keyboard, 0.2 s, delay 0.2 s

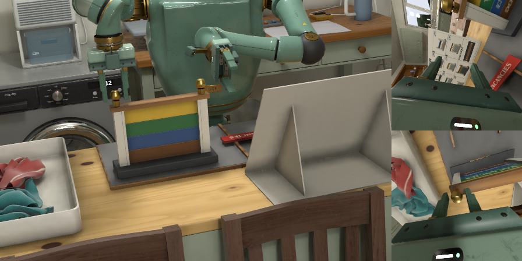R -231 469 1531, 0 100 0, 97 0 23, 39. L 64 493 1692, 24 31 -92, -8 95 30, 69. Camera 1550, -2 35 94, 100 7 0

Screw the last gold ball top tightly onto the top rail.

R> q25
